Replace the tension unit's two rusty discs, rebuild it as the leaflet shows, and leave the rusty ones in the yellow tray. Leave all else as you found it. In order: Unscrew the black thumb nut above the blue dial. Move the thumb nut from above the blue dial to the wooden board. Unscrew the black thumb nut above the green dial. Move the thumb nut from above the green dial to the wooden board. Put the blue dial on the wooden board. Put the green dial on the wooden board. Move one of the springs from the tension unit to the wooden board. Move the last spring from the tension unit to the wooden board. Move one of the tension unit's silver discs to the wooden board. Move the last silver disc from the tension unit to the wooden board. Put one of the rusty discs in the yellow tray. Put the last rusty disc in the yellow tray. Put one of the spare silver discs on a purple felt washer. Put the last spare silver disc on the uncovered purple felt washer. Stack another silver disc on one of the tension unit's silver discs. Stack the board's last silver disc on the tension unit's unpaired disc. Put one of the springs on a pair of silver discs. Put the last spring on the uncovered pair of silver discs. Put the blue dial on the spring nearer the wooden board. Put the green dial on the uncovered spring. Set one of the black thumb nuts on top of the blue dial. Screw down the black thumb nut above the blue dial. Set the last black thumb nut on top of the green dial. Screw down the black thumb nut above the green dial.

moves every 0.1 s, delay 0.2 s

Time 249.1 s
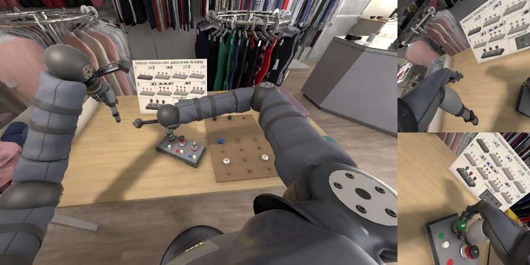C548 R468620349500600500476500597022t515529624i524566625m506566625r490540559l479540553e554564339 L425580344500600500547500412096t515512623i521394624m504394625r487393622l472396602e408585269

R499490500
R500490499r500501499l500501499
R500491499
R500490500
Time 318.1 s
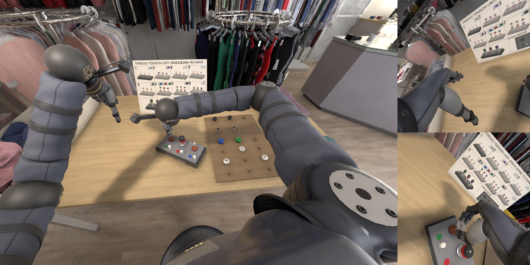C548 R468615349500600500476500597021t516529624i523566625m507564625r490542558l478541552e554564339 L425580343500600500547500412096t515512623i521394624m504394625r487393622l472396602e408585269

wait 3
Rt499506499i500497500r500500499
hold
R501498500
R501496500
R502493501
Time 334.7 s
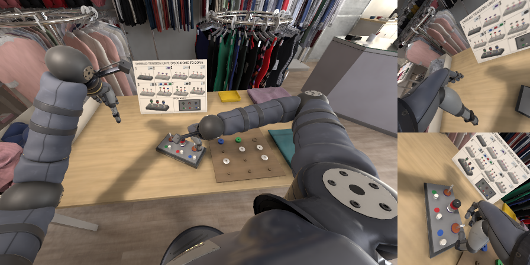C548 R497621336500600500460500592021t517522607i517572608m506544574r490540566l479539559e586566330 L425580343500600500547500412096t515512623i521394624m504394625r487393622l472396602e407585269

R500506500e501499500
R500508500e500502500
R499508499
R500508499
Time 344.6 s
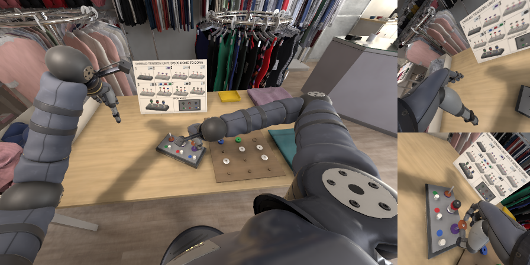C548 R497621336498600504457496590012t517528607i518565608m506545566r490542559l478541554e588566329 L425581343500600500547500412096t515512623i521394624m504394625r487393622l472396602e407585269

R500494500t500503499i501495498
R500495500t499502500
Rt499502501i499501501m500499508r500498507l500498506
Rt499500500i500500501r500498506
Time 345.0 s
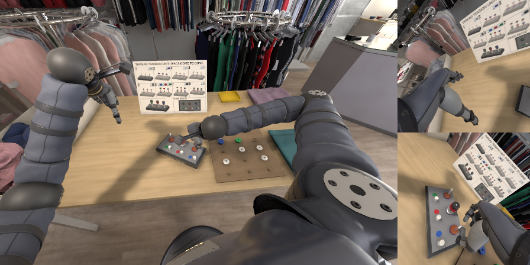C548 R497619336498600504457496590007t519530605i518561607m506545566r490542559l478541554e588565329 L425581343500600500547500412096t515512623i521394624m504394625r487393622l472396602e408585269

Rt500500501i500501501r499500504l500500503
Ri500501500r500500502l501500501
Rr500500501
Rl500499501
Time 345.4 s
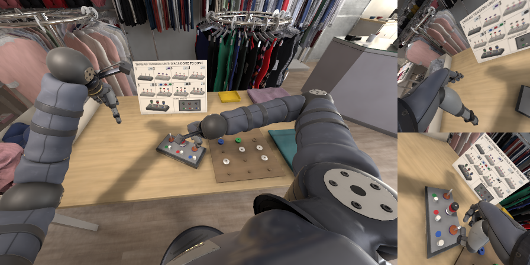C548 R497618336498600504457496590006t518532606i519561608m506543574r490540565l478540559e588565329 L425581343500600500547500412096t515512623i521394624m504394625r487393622l472396602e407585269

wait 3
R500502500t500499500i500501500
R501505500t500496500i499504500
R501509500501500500500t500495500i499505500
R501512500
R501513500501500501500t499495500i499504500
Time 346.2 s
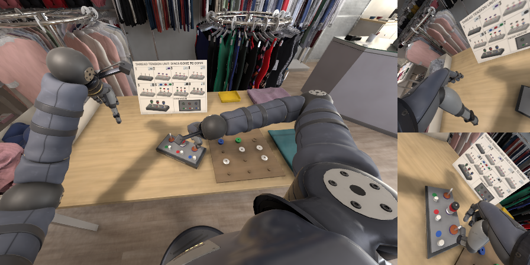C548 R497619336498600504457496590008t518531607i518564608m506544574r490540566l478539560e588566329 L425581343500600500547500412096t515512623i521394624m504394625r487393622l472396602e407585269

R500512500501500501500
R500512500
R500512500i500501500
R500511500
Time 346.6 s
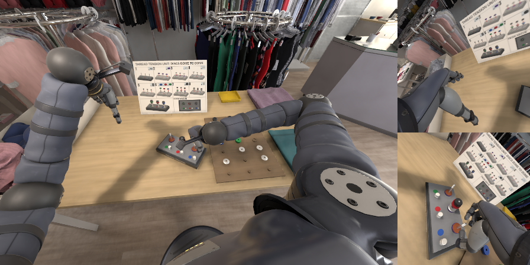C548 R497624336497600505457494590017t517525607i517569608m506544574r490540566l478539560e588568329 L425581343500600500547500412096t515512623i521394624m504394625r487393622l472396602e407585269

R500510500t500501500i500499500
R500507500i500499500
R500505499
R500503499t500503499i500498499m500500499r500500499l501500499
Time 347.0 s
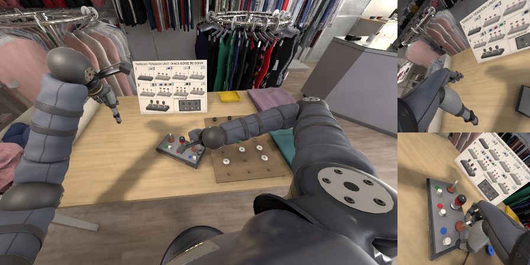C548 R497629336497600505457494590018t517524607i517570608m506544574r490540566l478539560e588571328 L425581343500600500547500412096t515512623i521394624m504394625r487393622l472396602e407585269

R500503500t500500499i500499500m500500501r499500500l501500500
Rt500502499i500498499m500500499r500500499l500500499
Rt500500501i500500501m500500501r500500501l500500501
Rt500500501
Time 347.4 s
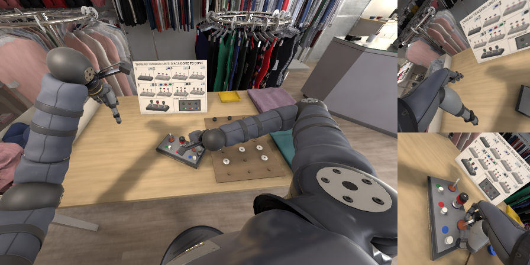C548 R497631336497600505457494590015t517526606i517568607m506544574r490540566l479539559e588572328 L425581343500600500547500412096t515512623i521394624m504394625r487393622l472396602e407585269

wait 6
R500500498
hold
R500500498
hold
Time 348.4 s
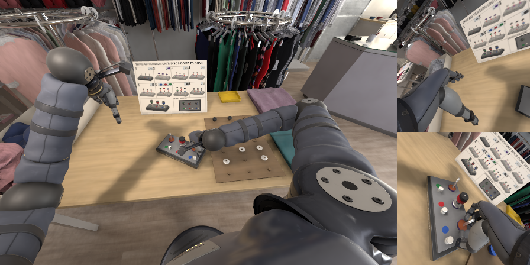C548 R497631336497600505457494590015t517526607i517568608m506544575r490540566l479539560e588572328 L425581343500600500547500412096t515512623i521394624m504394625r487393622l472396602e407585269

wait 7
Rt500501499i500498499l500500499
R500501500t501504499i501496498m500500498r500500498l500500498
Rt500501500i500499500m500500499r500500499l500500499e499497502
Rt500502499i500498499m500500499r500500499
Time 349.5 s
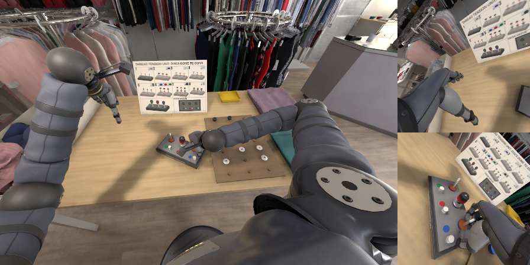C548 R497632335497600505457494590014t517526606i517567608m506544575r490540566l479539560e588572328 L425581343500600500547500412096t515512623i521394624m504394625r487393622l472396602e407585269

Rt500503499i500497499m500500497r500500497l501501498
hold
Rt501504499i501496499m500500497r500500497l501501497
Rm500500497r500500497l500500498
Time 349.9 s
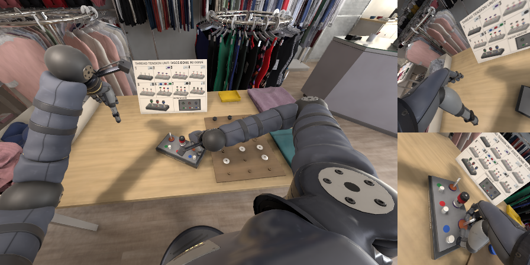C548 R497631335497600505457494590011t517529606i518565607m506544572r490540564l479539558e588570329 L425580343500600500547500412096t515512623i521394624m504394625r487393622l472396602e408585269

Ri501495499m500500497l500500498
Rm500500497r500500497l500500498
Rt500504499m500500497l500501498
Rm500500497r500501497l500501498
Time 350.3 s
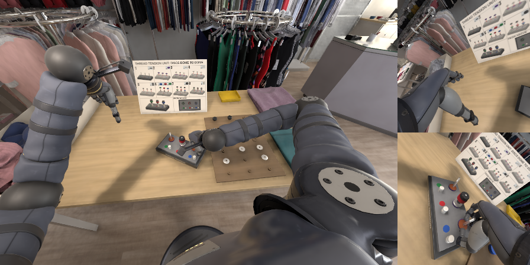C548 R497631336497600505457494590010t517529606i518565608m506544568r490540560l479540555e588570329 L425580343500600500547500412096t515512623i521394624m504394625r487393622l472396602e407585269

hold
Rm500501498l500501498
Rm500501498r500501499
hold
hold
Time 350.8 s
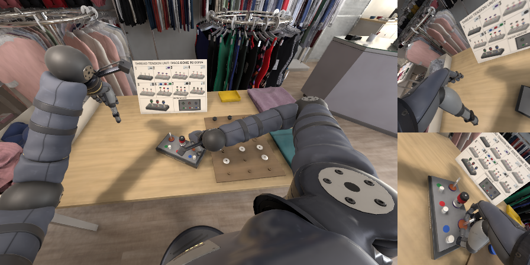C548 R497631336497600505457494590011t517529606i518565608m506544563r490541557l478542551e588570329 L425580343500600500547500412096t515512623i521394624m504394625r487393622l472396602e407585269

Rr499501499
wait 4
R500499500
R500497500
R499496500
R499495500t501505498i501495498r500501500
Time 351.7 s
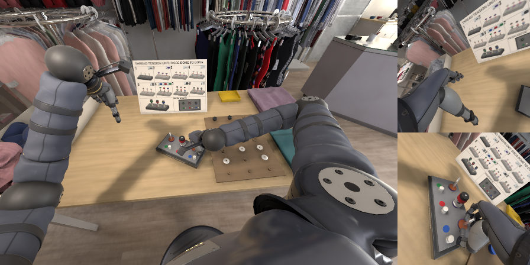C548 R497631336497600505457494590011t517529606i518565608m506545563r490542556l478542551e588570329 L425580343500600500547500412096t515512623i521394624m504394625r487393622l472396602e408585269

R500493499
R500493499
R500492500
R499492500
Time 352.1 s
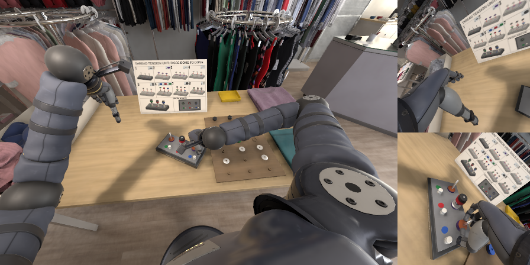C548 R497628336497600505457494590010t517530606i518565608m506545563r490543556l478542551e588569329 L425580343500600500547500412096t515512623i521394624m504394625r487393622l472396602e407585269

R499493500
R500494500
hold
hold
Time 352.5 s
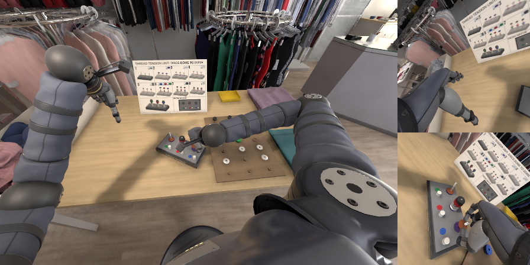C548 R497625336497600505457494590010t517530606i518565608m506545563r490543556l478542551e588568329 L425580343500600500547500412096t515512623i521394624m504394625r487393622l472396602e407585269

hold
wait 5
R500498500
R500496500
R500494500
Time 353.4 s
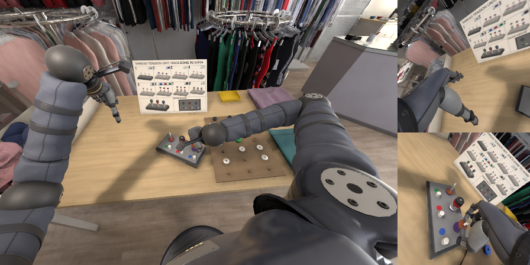C548 R497625336497600505457494590010t517530606i518565608m506545563r490543556l478542551e588568329 L425580343500600500547500412096t515512623i521394624m504394625r487393622l472396602e408585269

R500494500
R500494500
R500493500
R500493499
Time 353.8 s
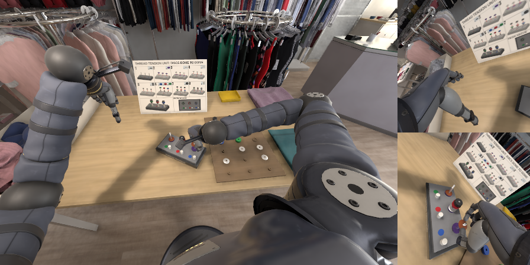C548 R497622336497600505457494590010t517530606i518565608m506545563r490543556l478542551e588567329 L425580343500600500547500412096t515512623i521394624m504394625r487393622l472396602e407585269

R501494499
R500494499
R500494500
R500495500
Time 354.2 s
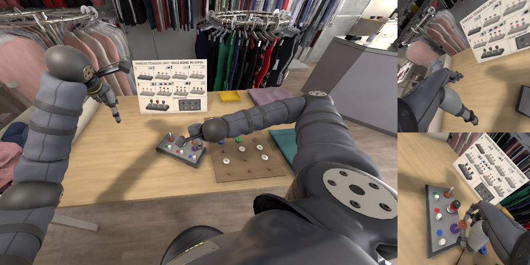C548 R497620336497600505457494590010t517530606i518565608m506545563r490543556l478542551e588566329 L425580343500600500547500412096t515512623i521394624m504394625r487393622l472396602e407585269

R500495500
hold
hold
Ri500494497
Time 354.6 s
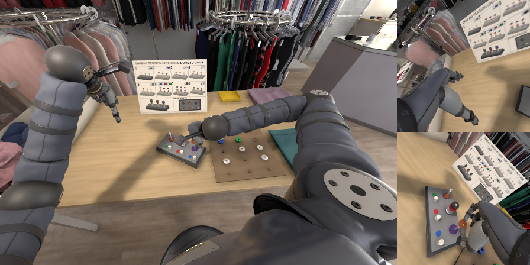C548 R497617336497600505457494590010t517530606i518565608m506545563r490543556l478542551e588565329 L425580343500600500547500412096t515512623i521394624m504394625r487393622l472396602e407585269

hold
R500499500
R500497500
R500494500
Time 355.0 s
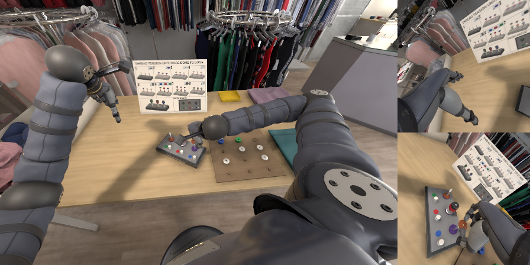C548 R497617336497600505457494590010t517529606i518564608m506545563r490543556l478542551e588565329 L425580343500600500547500412096t515512623i521394624m504394625r487393622l472396602e407585269

R502488502
R504484506501501500500
R508489515501502500500
R511495523501503500500e513492493
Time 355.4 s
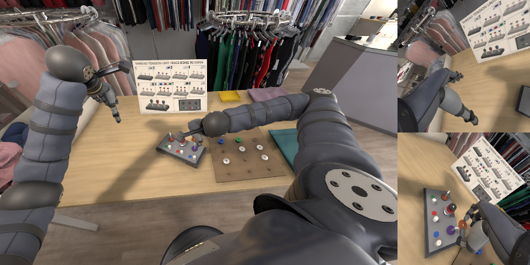C548 R498613336497600506457494590010t517529606i518564608m506545563r490543556l478542551e589564329 L425580343500600500547500412096t515512623i521394624m504394625r487393622l472396602e408585269

R514499530502505501500
R516499535503506501500
R518501538503506500500
R519501541502505501500
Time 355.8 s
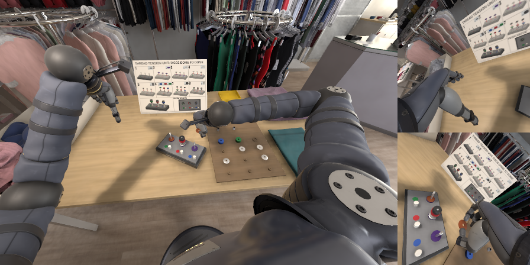C548 R503611348497600508463491592010t517529606i518564608m506545563r490543556l478542551e594561326 L425580343500600500547500412096t515512623i521394624m504394625r487393622l472396602e408585269

R520501542502505501500
R520500542503506501500
R520500542503506501500
R520501541503506501500e504497497
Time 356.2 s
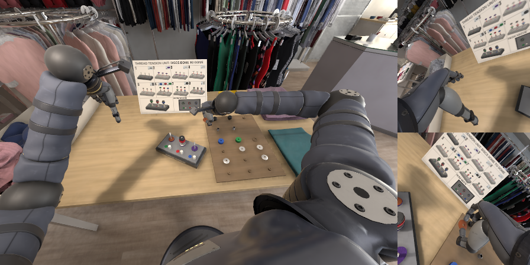C548 R511612366497599512471488595010t517529606i518564608m506545563r490543556l478542551e600561322 L425580343500600500547500412096t515512623i521394624m504394625r487393622l472396602e407585269

R520501540503506500500
R519501539503506500500
R517501539503506501500
R517500540503506501500
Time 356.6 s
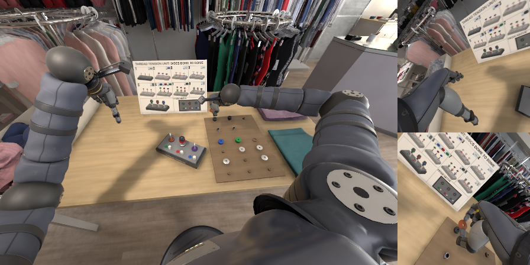C548 R520613385498599516480484597010t518529606i518564608m506545563r490543556l478542551e601561321 L425581344500600500547500412096t515512623i521394624m504394625r487393622l472396602e407585269

R518500540503506501500
R519500540503506501500
R519499540503506500500
R518498539503506500500e489499508
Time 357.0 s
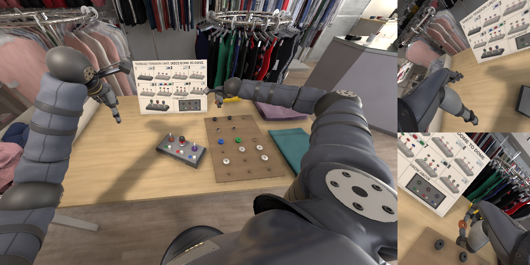C548 R528613403498598519489481597010t518529606i518564608m506545563r490543556l478542551e599562322 L425581343500600500547500412096t515512623i521394624m504394625r487393622l472396602e407585269

R518500539503506501500e487499509
R519501538503506501500
R519500537503506500500
R518499537503506500500
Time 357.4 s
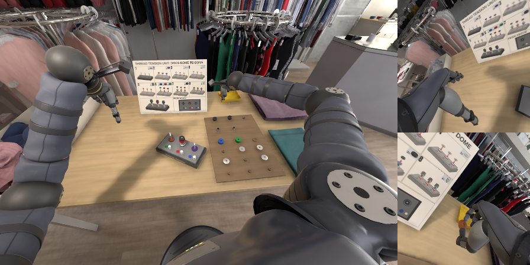C548 R537613421499597523498477597010t518529606i518564608m506545563r490543556l478542551e594562326 L425580343500600500547500412096t515512623i521394624m504394625r487393622l472396602e407585269

R516499537503505501500
R515501535503505501500
R513506530503505500500
R510511524502504500500
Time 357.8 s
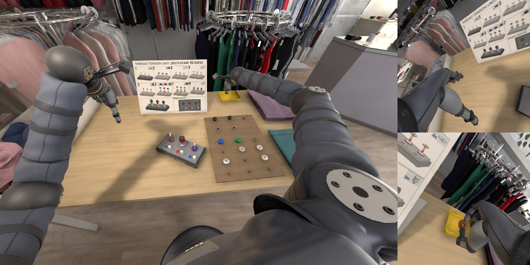C548 R545613437500596526506474596010t518529606i518564608m506545563r490543556l478542551e586563331 L425581343500600500547500412096t515512623i521394624m504394625r487393622l472396602e407585269

R507514518
R505517514
R503518510
R502517507
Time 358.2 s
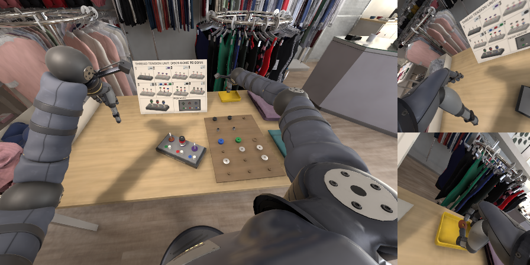C548 R549618447501596528511472596010t518529606i518564608m506545563r490543556l478542551e575567335 L425581343500600500547500412096t515512623i521394624m504394625r487393622l472396602e407585269

R501514504
R501509502
hold
hold
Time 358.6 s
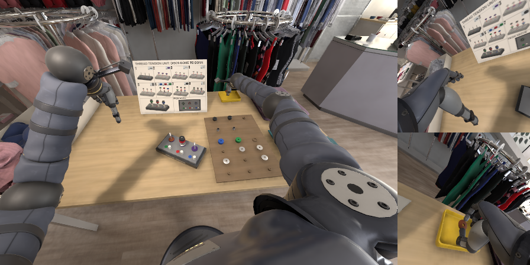C548 R550625450501596528510472595010t518529606i518564608m506545563r490543556l478542551e567571336 L425581343500600500547500412096t515512623i521394624m504394625r487393622l472396602e407585269

hold
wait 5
R500502500
R500504501
R499506501
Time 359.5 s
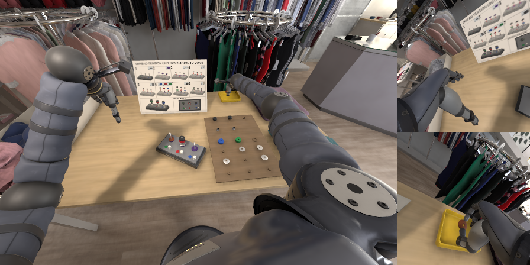C548 R550625450501596528511472595010t518529606i518564608m506545563r490543556l478542551e566571336 L425581343500600500547500412096t515512623i521394624m504394625r487393622l472396602e407585269

R499508500
R500508500
R501508500
R500506500
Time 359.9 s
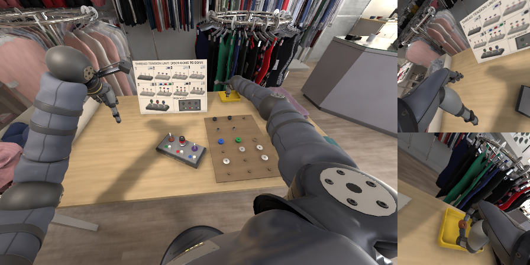C548 R550628450501596528510472595010t518529606i518564608m506545563r490543556l478542551e564573336 L425581343500600500547500412096t515512623i521394624m504394625r487393622l472396602e408585269

R500505500
hold
hold
hold
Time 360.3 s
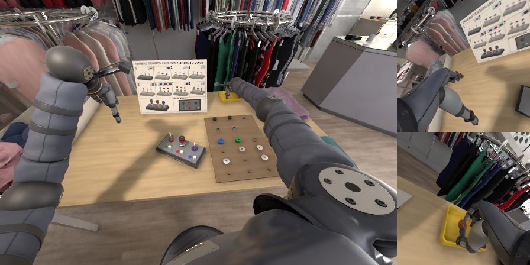C548 R550631451501596528510472595010t518529606i518564608m506545563r490543556l478542551e562574337 L425581343500600500547500412096t515512623i521394624m504394625r487393622l472396602e407585269

hold
Rt500504499i501496498
Rt500501500i500499500
Rt500499500i500501500
Rt500497500i500502500
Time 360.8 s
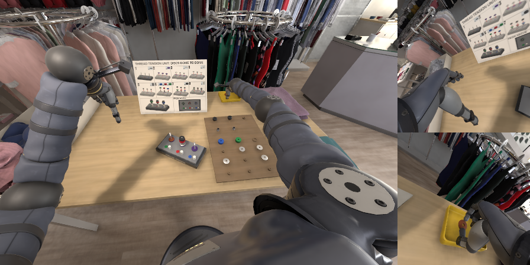C548 R550631450501596528511472595010t518529607i518564608m506545563r490543556l478542551e562574337 L425581343500600500547500412096t515512623i521394624m504394625r487393622l472396602e407585269

Rt500496500i500504500
Rm500499503r500499502l500499501
Rt500499500m500499506r500498504l501497503
Rm500500506r500499503l501498505
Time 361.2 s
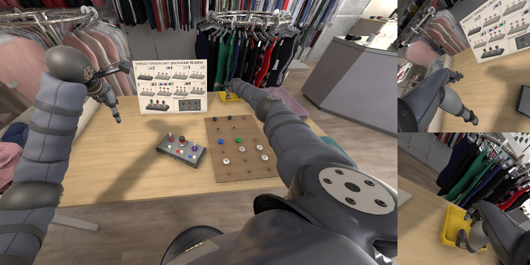C548 R550631451501596528511472595015t518526607i518567608m506545563r490543556l478542551e562574337 L425581343500600500547500412096t515512623i521394624m504394625r487393622l472396602e407585269

Rt499497500i499504500m500500506r500499506l500499503
Rm500500505l500500502
Rm500500504r500499505l500500502
Rr500500502
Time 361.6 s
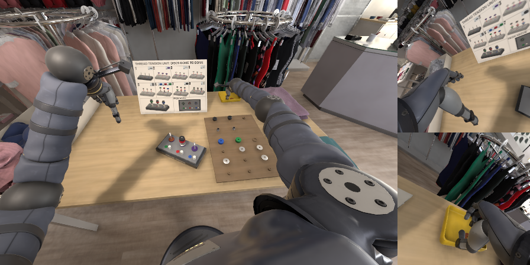C548 R550631451501596528511472595018t517524607i517570608m506544571r490541562l478539555e562574337 L425581343500600500547500412096t515512623i521394624m504394625r487393622l472396602e407585269

Rr500500502l501500502
Rm500500501
Rl500500502
hold
Rl500500501
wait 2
R500497499
R500494498
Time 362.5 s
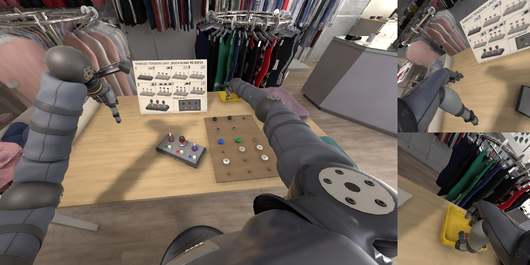C548 R550631451501596528511472595020t517522607i517572608m506544574r490540566l479539559e562574337 L425581343500600500547500412096t515512623i521394624m504394625r487393622l472396602e407585269

R500488496
R499483494e520487498
R499478492e522484497
R497476490e523485496
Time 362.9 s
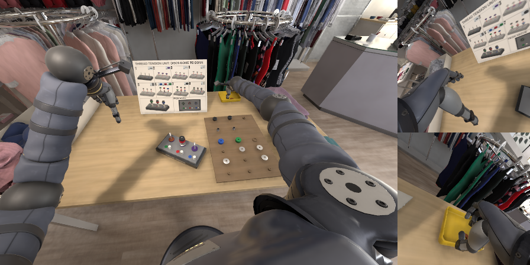C548 R550628449501596528511472595020t517522607i517572608m506544574r490540566l479539559e566573336 L425581343500600500547500412096t515512623i521394624m504394625r487393622l472396602e407585269

R494479485
R491483479
R487486473
R483489467
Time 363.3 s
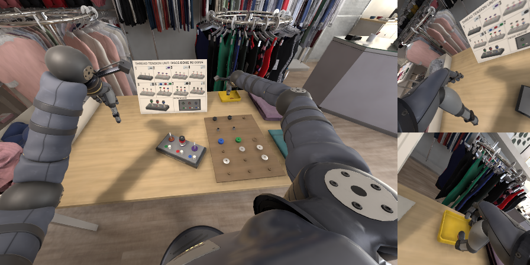C548 R548618444501596529511471595020t517522607i517572608m506544574r490540566l479539559e576566334 L425580343500600500547500412096t515512623i521394624m504394625r487393622l472396602e408585269

R479490462
R476490459
R476490458
R478491458e512495493
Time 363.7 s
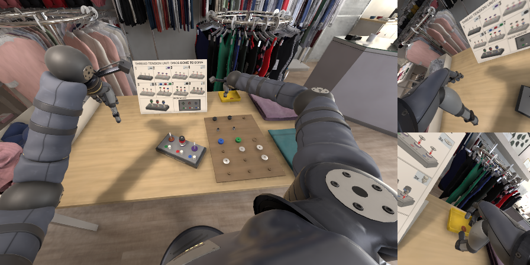C548 R540613429501596529511471595020t517522607i517572608m506544574r490540566l479539559e588564330 L425580343500600500547500412096t515512623i521394624m504394625r487393622l472396602e407585269

R478490457e510493494
R477490455
R475490457
R472490460
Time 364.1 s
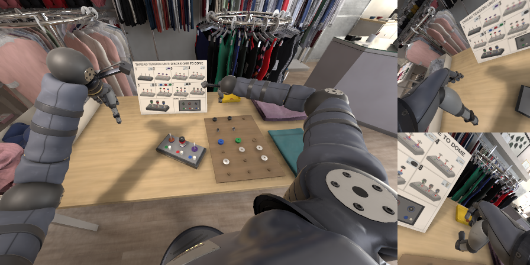C548 R530609410501596529511471595020t517522607i517572608m506544574r490540566l479539559e594562326 L425581343500600500547500412096t515512623i521394624m504394625r487393622l472396602e407585269

R470492463498497499500
R468494464497494499500e492496506
R466496464496491499500
R464497465495489499500
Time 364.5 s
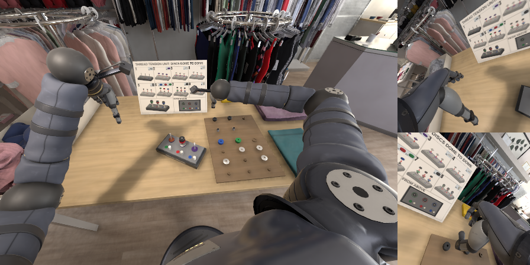C548 R518605392500596528508472596020t517522607i517572608m506544574r490540566l479539559e593562326 L425581343500600500547500412096t515512623i521394624m504394625r487393622l472396602e407585269

R461498467494489499500
R459498470495489498500e477497513
R461498471495488498500
R463498471495488499500
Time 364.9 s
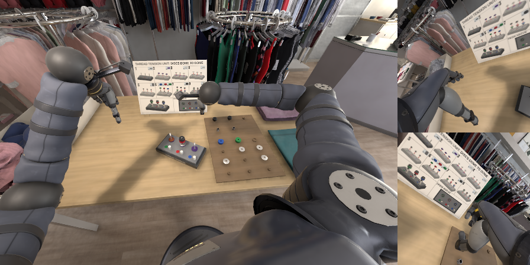C548 R502603377498598521492479597020t517522607i517572608m506544574r490540566l479539559e587561330 L425580343500600500547500412096t515512623i521394624m504394625r487393622l472396602e407585269

R464497470495489499500
R464499468495489499500
R465499471495489499500e473497508
R468500475496490499500e475496507
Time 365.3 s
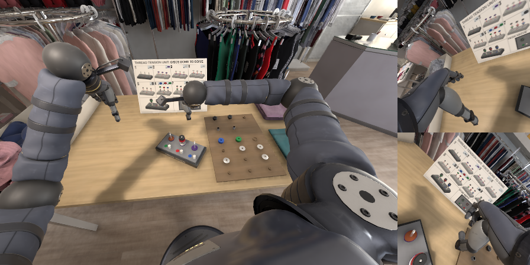C548 R485601363497599514475486596020t517522607i517572608m506544574r490540566l479539559e576558335 L425579343500600500547500412096t515512623i521394624m504394625r487393622l472396602e407584269

R473500479497492500500
R478502483497493500500i500499500
R484505488498495500500
R490512491498497500500
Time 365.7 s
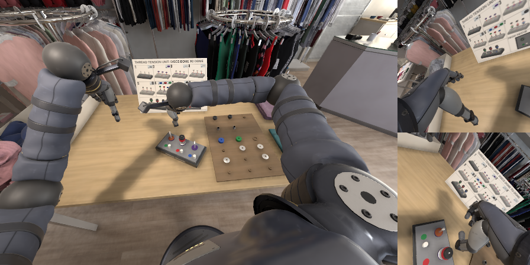C548 R472601352497600508461491592020t517522607i517572608m506544574r490540566l479539559e565557338 L425579343500600500547500412096t515512623i521394624m504394625r487393622l472396602e408584269

R494516495499498500500
R497517499t500501500
R499516500
R500515500
